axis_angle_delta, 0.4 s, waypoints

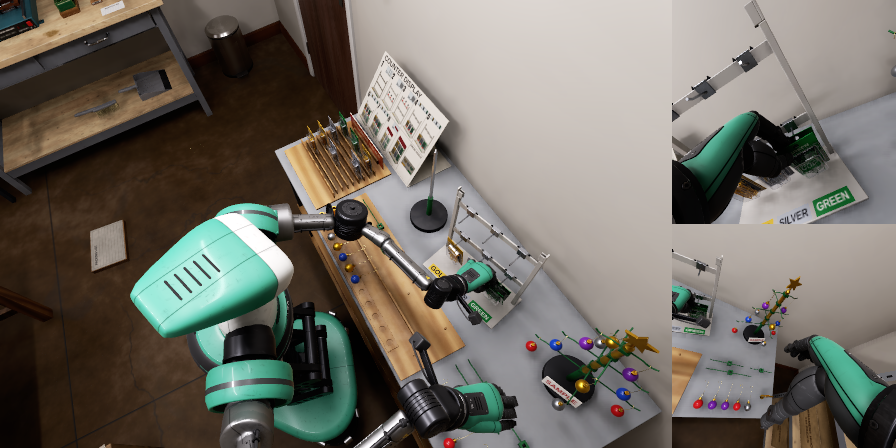R 506 -309 433, 0 0 -100, 100 0 0, 96, tips 15 -12 123, 21 106 124, 4 106 125, -13 107 122, -28 104 102. L 688 15 142, 39 6 -92, -79 -50 -37, 0, tips 15 -41 124, 24 -52 125, 6 -52 125, -10 -43 56, -22 -42 51. Base. Camera 354 -392 1301, -5 51 -86, 98 -12 -13

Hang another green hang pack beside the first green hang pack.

right position: 0.0 0.0 0.0
left position: 1.3 0.8 -0.3; rotation: 0.29 0.85 -0.44 1.9; thumb: 0.0 -1.3 -0.5; index: -0.2 0.6 -0.2; middle: -0.1 0.8 -0.4; ring: 0.0 0.0 0.0; little: 0.1 0.1 0.1
